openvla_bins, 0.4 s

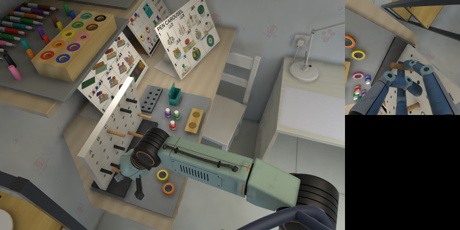R -150 189 811, -41 44 80, -85 -50 -17, 18, tips 0 28 101, 12 4 147, -10 2 146. Camera 938, -4 -62 -78

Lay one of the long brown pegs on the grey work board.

147 181 177 124 138 122 7 128 128 128 128 128 128 128 128 128
